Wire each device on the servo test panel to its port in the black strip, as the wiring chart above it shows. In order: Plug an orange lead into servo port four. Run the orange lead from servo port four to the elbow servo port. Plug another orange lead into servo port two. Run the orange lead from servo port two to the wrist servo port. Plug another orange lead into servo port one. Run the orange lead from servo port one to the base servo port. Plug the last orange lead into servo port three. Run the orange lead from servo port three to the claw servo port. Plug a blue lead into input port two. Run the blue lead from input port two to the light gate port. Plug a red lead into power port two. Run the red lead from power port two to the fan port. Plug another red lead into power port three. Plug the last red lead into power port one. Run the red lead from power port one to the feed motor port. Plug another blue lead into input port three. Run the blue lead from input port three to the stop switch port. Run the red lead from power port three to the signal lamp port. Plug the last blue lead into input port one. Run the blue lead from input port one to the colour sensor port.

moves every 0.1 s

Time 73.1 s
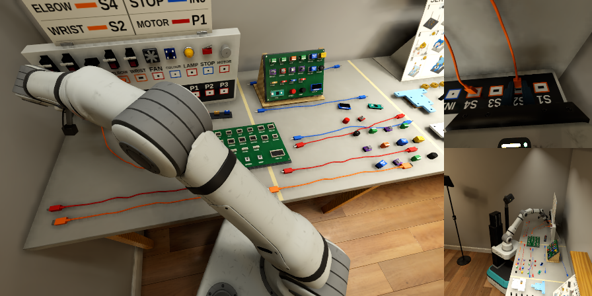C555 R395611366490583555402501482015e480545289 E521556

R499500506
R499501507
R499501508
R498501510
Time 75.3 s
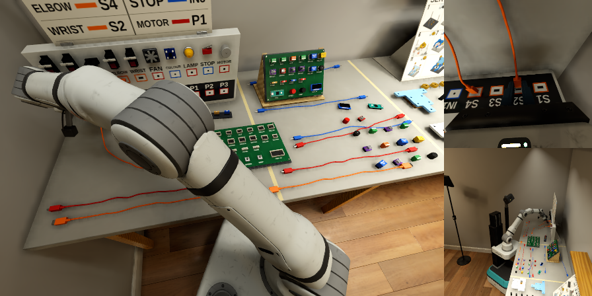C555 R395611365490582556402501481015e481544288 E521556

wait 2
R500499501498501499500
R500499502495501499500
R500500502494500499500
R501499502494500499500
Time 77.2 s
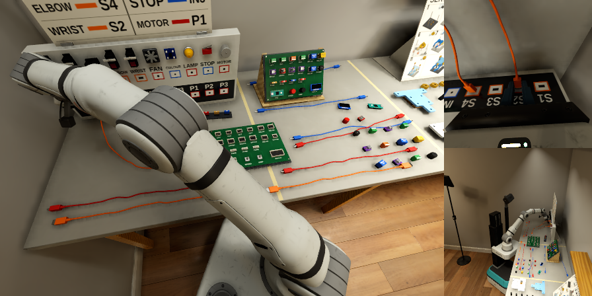C555 R394611368492588548402502482015e478549293 E521556

R498501510
R498501511
R500501501500500500500
R500501501501500501500
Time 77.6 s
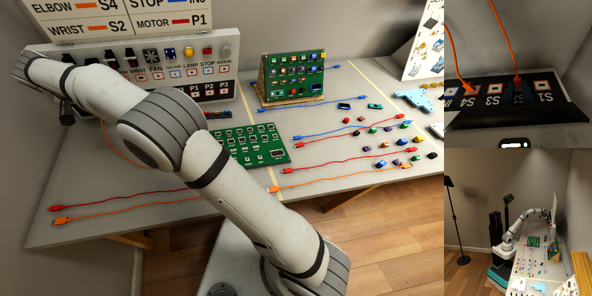C555 R394611368492588547402501482015e478550293 E521556

R500501499
hold
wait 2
R499501503501499500500
R498502506502499501500
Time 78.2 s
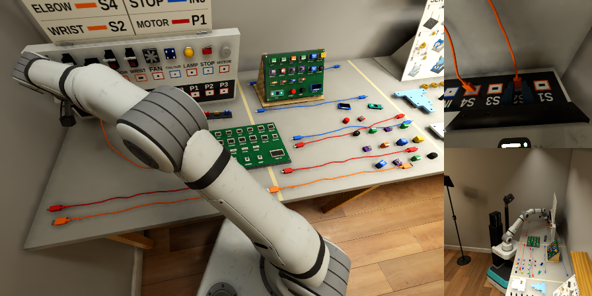C555 R394611368492587548402501482015e478549293 E521556

R498502507
hold
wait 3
R497502508
R497502509
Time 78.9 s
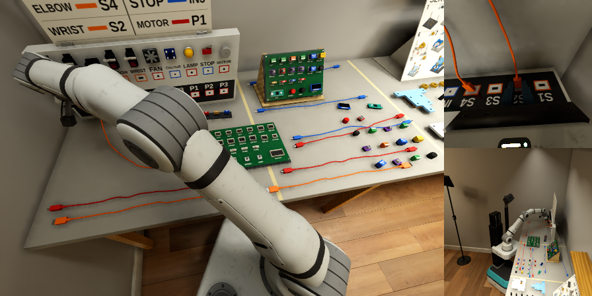C555 R394611369492587548402501481015e478550293 E521556

hold
hold
hold
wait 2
R499502504
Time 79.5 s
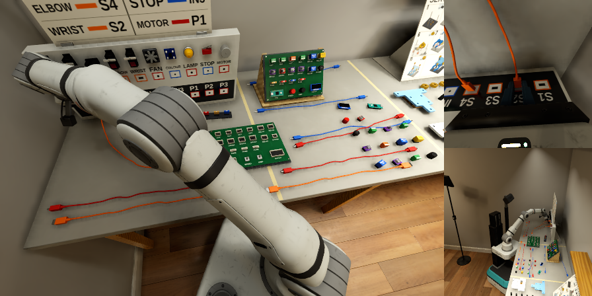C555 R394611369492587548402501481015e478550294 E521556

R499501500
R500501500501500500500
hold
hold
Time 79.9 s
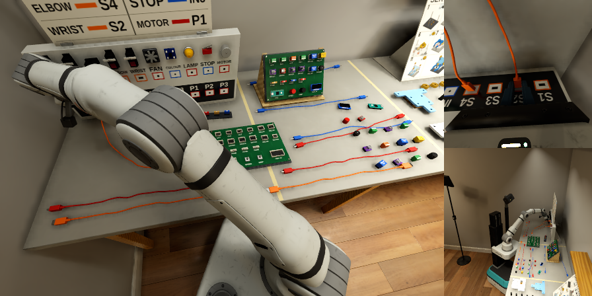C555 R394611369492586550402501481015e478549292 E521556

R499501501498500500500
R499501503
R499501504498499500500
R499501505498499500500
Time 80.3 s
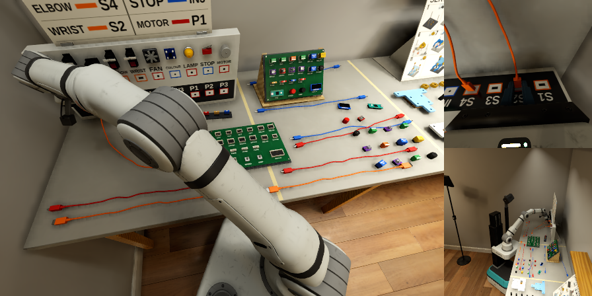C555 R394611369492588547402501481015e478550294 E521556

hold
hold
R499501503
R499501502
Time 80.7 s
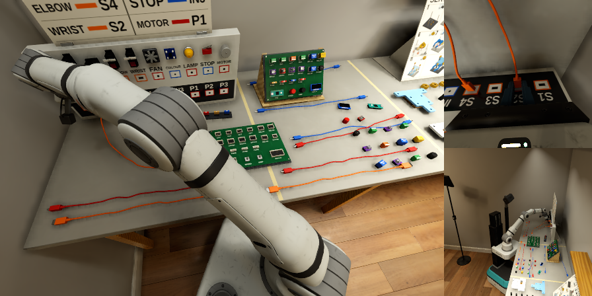C555 R394611369492588546402501481015e478550294 E521556

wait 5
R500500500500500500500
hold
hold
hold
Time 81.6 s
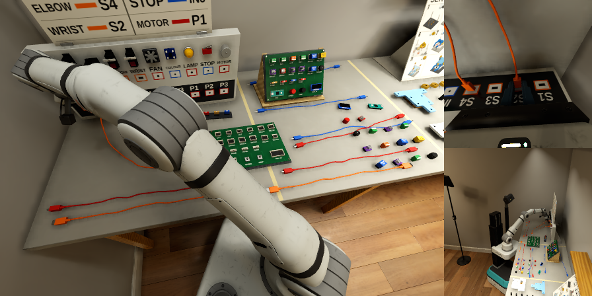C555 R394611369492588546402501481015e478550294 E521556

R500500500500500500510
hold
hold
hold
hold
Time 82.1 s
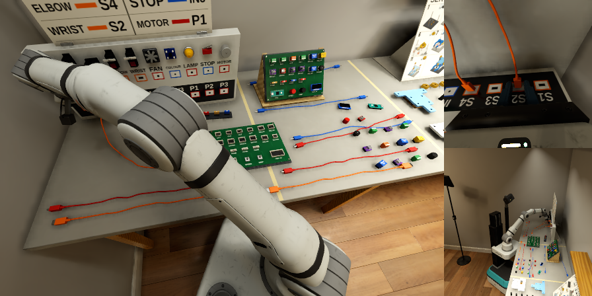C555 R394611369492588546402501481025e478550293 E521556

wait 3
R501492492
R503484482500501501500
R508480466502505501500
R513484455504509500500
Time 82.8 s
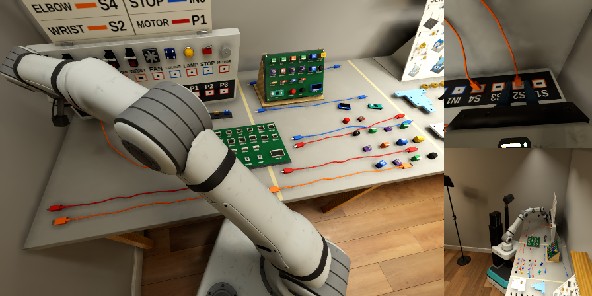C555 R396606362493588547401501484025e481544289 E521556

R515491447505513500500
R517497447505516500500
R517502447505517500500
R518504446506518499500
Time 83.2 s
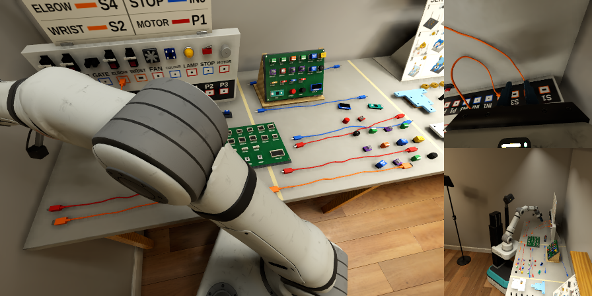C555 R402604343501584554400501501025e485535276 E521556

R519506447506518498500
R518508448506519498500
R519507450506519498500
R520505452505519498500
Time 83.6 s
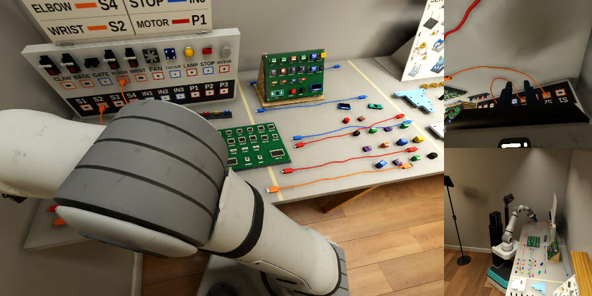C555 R410607319519578559405501530025e485532265 E521556

R521502457504519498500
R521500461503520498500
R523496468502520498500
R524491475501520498500
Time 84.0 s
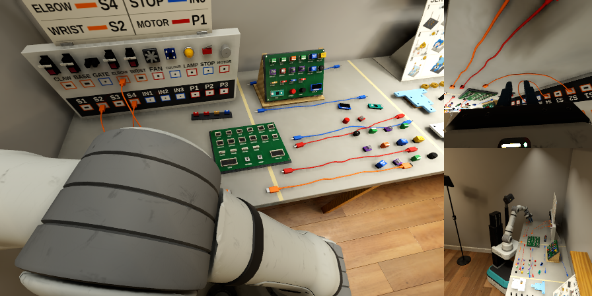C555 R419606303537574556416501554025e485532260 E521556

R526485485499520500500
R527480495498520501500
R529474507497520502500
R529472516497519503500
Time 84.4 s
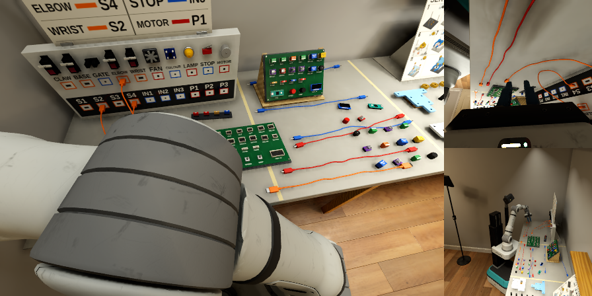C555 R430598300550575543434501575025e489529261 E521556

R530476519498519504500
R532483519498519504500
R532495518499519502500
R533506517499519501500
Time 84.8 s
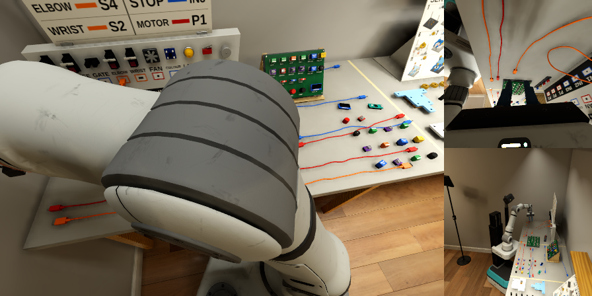C555 R443591308555579527456500590025e497525267 E521556

R533520516500519500500
R531530514500517500500
R521532509500512500500
R510526504500506500500
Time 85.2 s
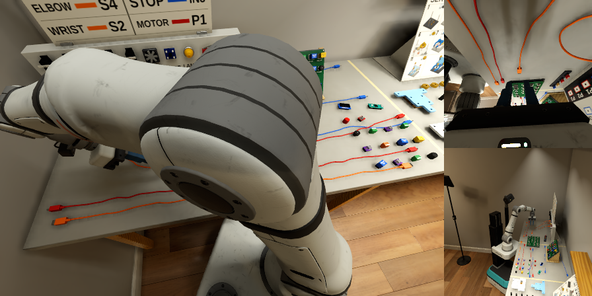C555 R455602313560579513479500598025e500524271 E521556

R503515501
hold
R500500500500500500500
hold
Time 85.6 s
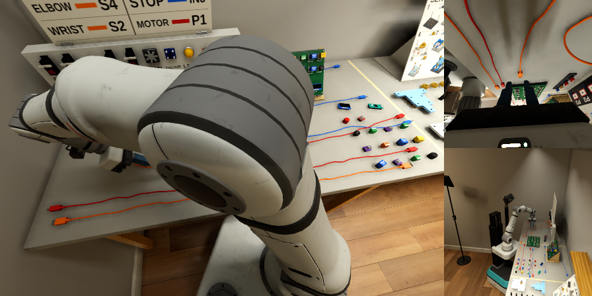C555 R456606313560579512480500598025e500525272 E521556

hold
hold
R514507505500502500500
R528515509500503500500
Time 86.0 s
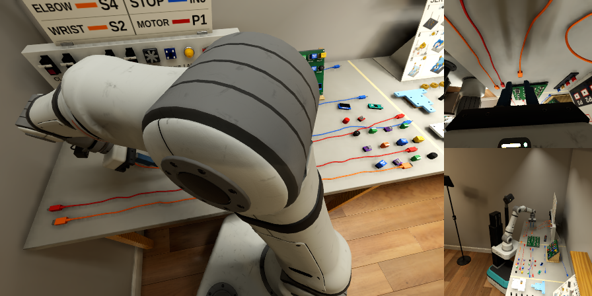C555 R457607314560579512481500598025e501524273 E521556

R537521511500504500500
R536523510500504500500
R527528508
R515529505
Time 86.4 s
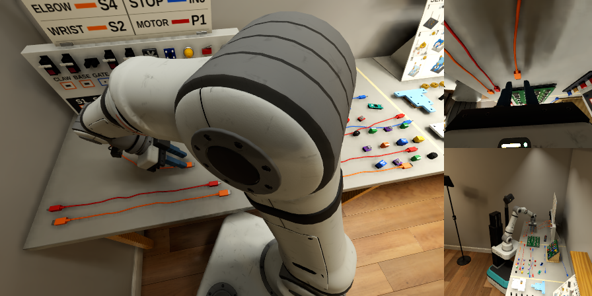C555 R471616318561579508486500599025e505522275 E521556

R505524501
R501515500
R500506500501501500500
R500502500
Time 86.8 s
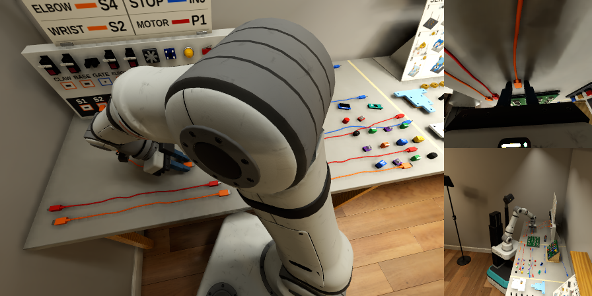C555 R472623319561579508487500599025e503524276 E521556

R500502500500500500500
hold
hold
R500502500500500501475
hold
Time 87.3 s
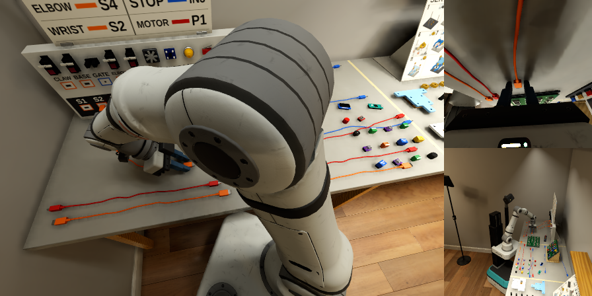C555 R472623319561579508487500599025e503524276 E521556

hold
hold
hold
R500502502501500500500
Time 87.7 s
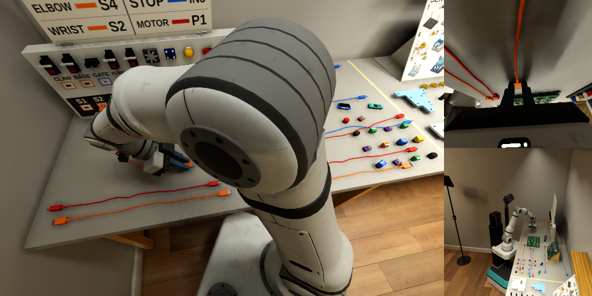C555 R472623318561579508487501599015e503524276 E521556

hold
hold
R499489502
R498475502501497500500
R496458503500492500500
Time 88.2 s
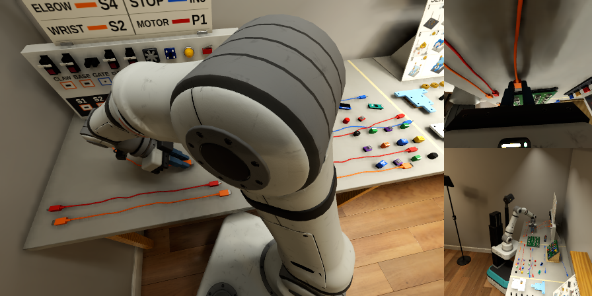C555 R472620319561579508486500599015e505523275 E521556

R492450505500488500500
R489453508500484500500
R488460509500481499500
R487469510500480499500
